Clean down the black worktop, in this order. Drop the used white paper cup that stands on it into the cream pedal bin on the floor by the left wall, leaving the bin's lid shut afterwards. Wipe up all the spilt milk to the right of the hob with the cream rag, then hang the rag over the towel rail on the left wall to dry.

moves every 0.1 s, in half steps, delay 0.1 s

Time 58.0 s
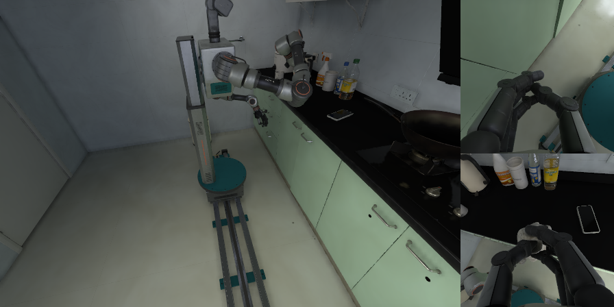C538 R607590569562568539549505413001t500492644i523490642m500510648r477492641e580593476 L563714615542587474430513429000t500499642i523501645m500489650r477501645e461650660

Lr500499500 B501449500
Lt500496498i500501499m500513494r500501499 B500447501
Lt500494497i500503499m500514494r500503499 B500444501
Lt500493496i500503498m500515493 B501441501
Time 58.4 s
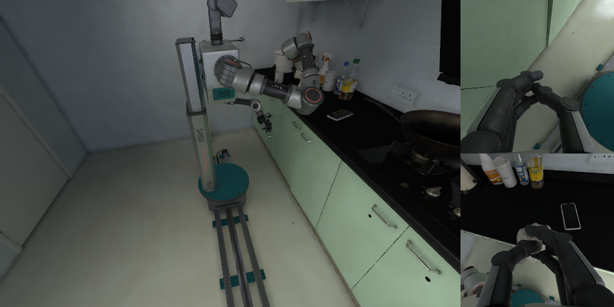C538 R612590546562568539549505413001t500492644i523490642m500510648r477492641e585593452 L567714592542587474430513429000t500498641i523501644m500489649r477501644e465650636

Lt500493496i500503499m500516493r500503499 B501439500
Lt500496498i500501500m500514494r500501500 B500437500
Lt500495498m500515494 B500435501
Lt500497498i500499500m500514494r500499500 B500433501
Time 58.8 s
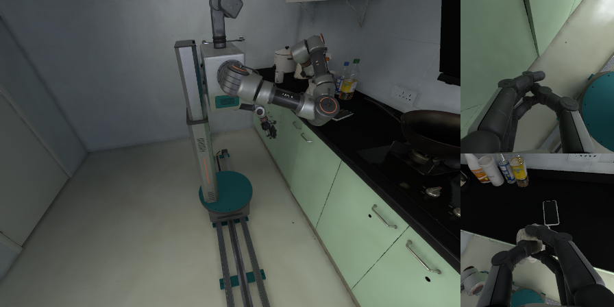C538 R616590522562568539549505413001t500492644i523490642m500510648r477492641e589593432 L572714568542587474430513429000t500498641i523503644m500489649r477503644e469650616

Lt500499500i500498501m500512495r500498501 B501432501
B501431501
Lt500495497i500501499m500515493r500501499 B500429501
Lt500497499i500499500m500513494r500499500 B500428500
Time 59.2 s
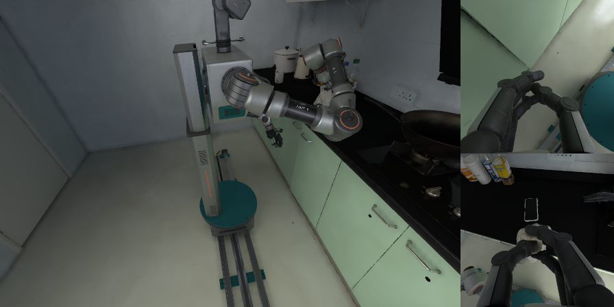C538 R622590492561569539550505413001t500492644i523490642m500510648r477492641e595593402 L577714538542587474431513429000t500499641i523502644m500489650r477502644e474650586

Lt500497498i500500499m500514494r500500499 B500427500
Lt500492496i500502499m500517493r500502499 B500427501
Lt500490494i500504498m500517492r500504498 B500427501
Lt500489493i500505498m500519491r500504498 B500426501
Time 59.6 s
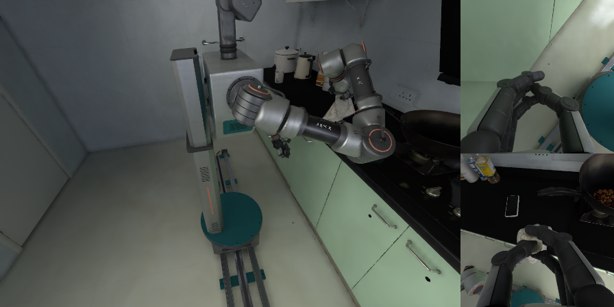C538 R629590456561568539550505413001t500492644i523490642m500510648r477492641e602593362 L584714502543587474431513429000t500497640i523503643m500489649r477504643e482650545

Lt500494497i500501500m500516493r500501500 B500426501
B500426501
Li500498501r500499501 B500427501
Lt500498499i500497501m500514494r500497501 B500428501
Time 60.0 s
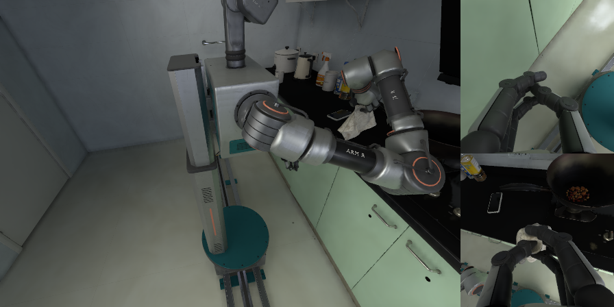C538 R635590424561568540550505414001t500492644i523490642m500510648r477492641e609593330 L590714470543587474431513429000t500497640i523505643m500489649r477505643e488650513

Lt500499500i500497502 B500429501
Lt500497499i500498501r500498501 B500429500
Lt500494497i500501500m500516493r500501500 B500430500
Lt500495498i500501500m500515494r500501500 B499432501
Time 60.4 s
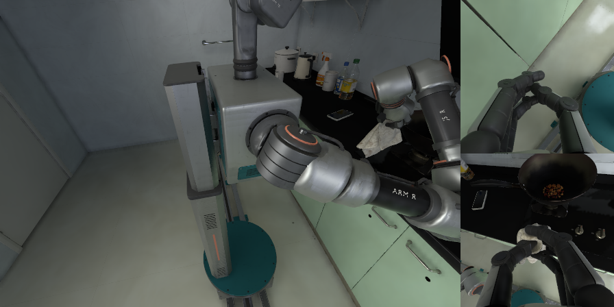C538 R641590393561568540550505414001t500492644i523490642m500510648r477492641e615593299 L596714438543587474431513429000t500498641i523502644m500489649r477502644e493650481

Lt500497498i500500499m500514494r500500501 B499434501
Lt500499500i500498501m500513495r500498501 B500435501
Lt500501500i500497501m500512495r500497501 B500437501
Lt500498499i500499501m500513494r500499500 B500440501
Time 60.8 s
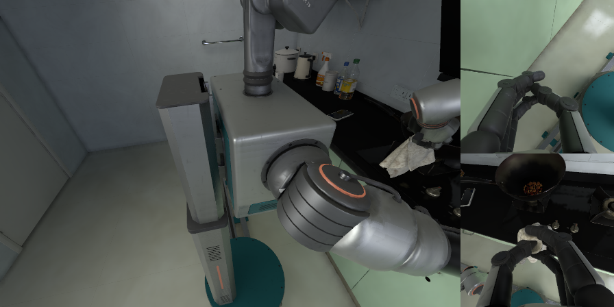C538 R646590368561568540550505414001t500492644i523490642m500510648r477492641e619593277 L601714413543587474431513428000t500498641i523502644m500489650r477502644e497650459

Lt500496498m500514494r500501499 B500442500
Lt500491495i500504498m500517493r500504498 B499444500
B499447501
Lt500493497i500502499m500516493r500502499 B500450501
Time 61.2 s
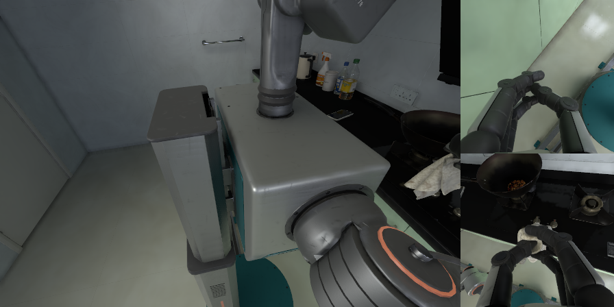C538 R651590343561568540550505414001t500492644i523490642m500510648r477492641e624593252 L605714388543587475431513428000t500497640i523503644m500489649r477503643e502650434

Lt500496498i500499500m500515493r500499500 B500453500
Lt500498499i500498501m500514494r500498501 B500456500
Li500498501 B499459501
Lt500495497i500500501m500516493r500500501 B499462501
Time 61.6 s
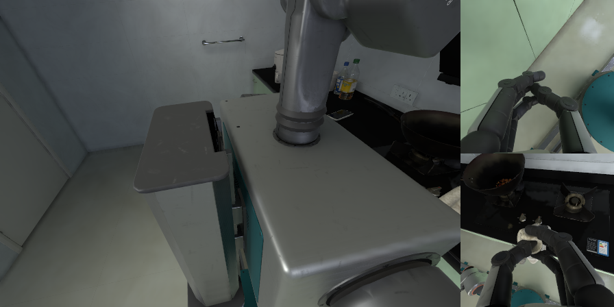C538 R655590323561568540551505414001t500492644i523490642m500510648r477492641e629593231 L609714368543587475432513428000t500498641i523503643m500489649r477503643e506650413

Lt500494497i500501500r500501500 B500465500
Lt500495498i500501500m500515494 B500468500
Lt500498499i500499500m500513494r500499500 B500472500
Lt500501501i500497501m500512495r500497501 B500476500
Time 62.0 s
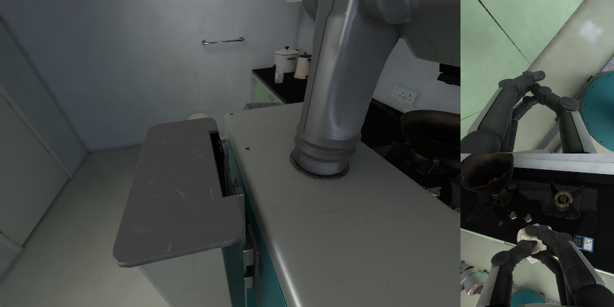C538 R658590306561568540551505414001t500492644i523490642m500510648r477492641e632593212 L612714352543587475432513428000t500497641i523503644m500489649r477503644e509650394

B500480500
Lt500496498i500500499m500515494r500501500 B499484501
Lt500493497i500502499r500502499 B499488500
B500491500
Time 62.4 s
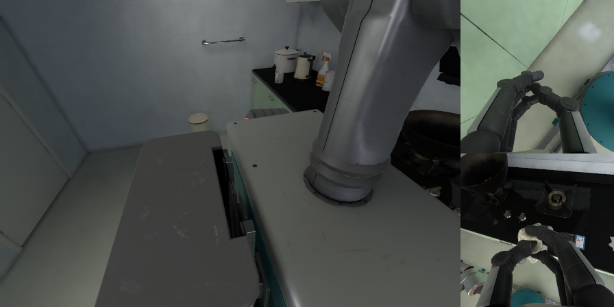C538 R659590300561568540551505414001t500492644i523490642m500510648r477492641e633593206 L613714345543587475432513428000t500498641i523502644m500489649r477502644e510650388

Lt500496498i500501500 B500495500
Lt500499500i500498501m500513495r500498501
Lt500501501i500497501m500512495r500497501
Li500498501r500498501
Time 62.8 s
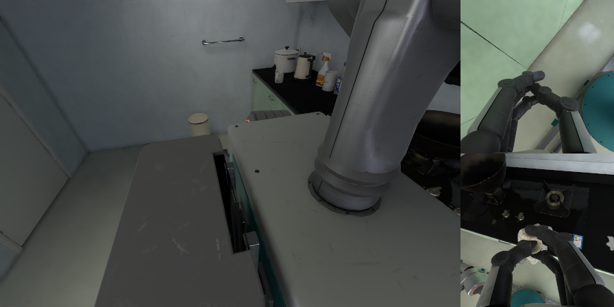C538 R659590298561568540551505414001t500492644i523490642m500510648r477492641e634593204 L614714343543587475432513428000t500498641i523502644m500488650r477502644e511650385

Lt500499500m500513495
Lt500497499i500501500r500501500
Lt500499499i500501500r500500499
Lt500501500i500499500m500511495r500499500
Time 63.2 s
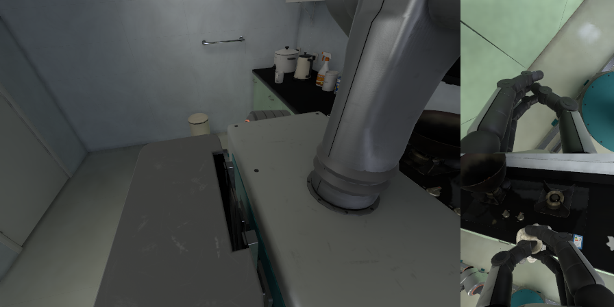C538 R659590298561568540551505414001t500492644i523490642m500510648r477492641e634593204 L614714343543587475432513428000t500498641i523501645m500489650r477501645e511650385

hold
Lt500493497i500502499m500515493r500502499
Lt500486492i500507497m500519491r500507497
Lt500487492
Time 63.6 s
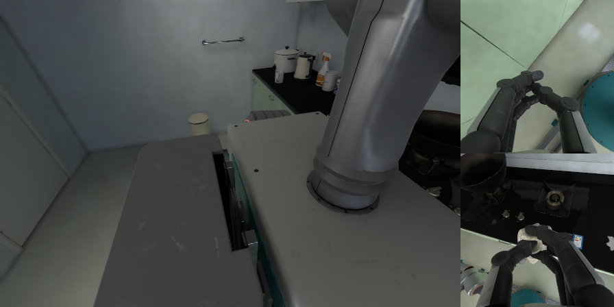C538 R659590298561568540551505414001t500492644i523490642m500510648r477492641e634593204 L614714343543587475432513428000t500498641i523501644m500489649r477501644e511650385

Lt500496498i500500499m500514494r500500501
Lt500501501i500495502m500513495r500495502
Lt500502501m500512495r500494503
Lt500498499i500498501m500514494r500498501
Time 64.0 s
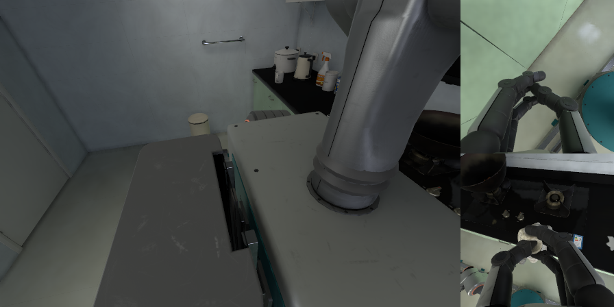C538 R659590298561568540551505414001t500492644i523490642m500510648r477492641e634593204 L614714343543587475432513428000t500498641i523503643m500489650r477503644e511650385

Lt500493496i500502499m500516493r500502499
Lt500491496i500503499m500517493r500504498
Lt500492496i500503499
R503500497 Lt500496498i500501500m500515494r500501500
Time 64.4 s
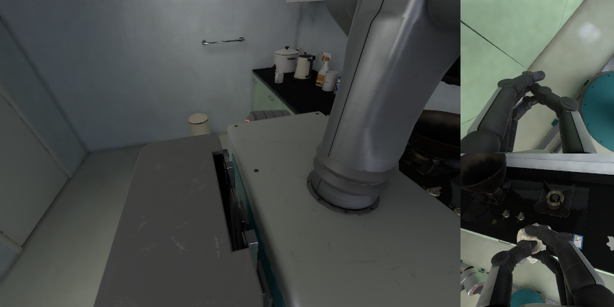C538 R659590298561568540551505414001t500492644i523490642m500510648r477492641e634593204 L614714343543587475432513428000t500497640i523503643m500489650r477504643e511650385

R518504477497500503500 Lt500502501i500496502m500512495r500496502
R539508452492500504500 Lt500503501i500495502m500511495r500495502
R555510432490498505500 Lt500501501i500496501m500512495r500496501
R565512420489498509500 Lt500493496i500502498m500516493r500502498
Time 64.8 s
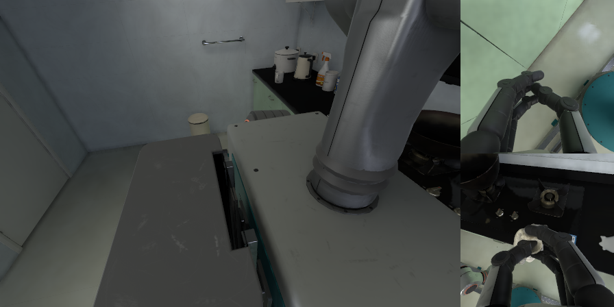C538 R665591291559571537551503414001t500492644i523490642m500510648r477492641e633592199 L614714343543587475432513428000t500499641i523501645m500489649r477501645e511650385

R568512417489498509500 Lt500486492i500507496m500519491r500507496
R568512417489500507500e482494447 Lt500485491i500508496m500520490r500508496
R568512417487500506500e483494456 Lt500487492i500505498m500520491r500505498
R568512415487498508500 Lt500494497i500499501m500517493r500499501
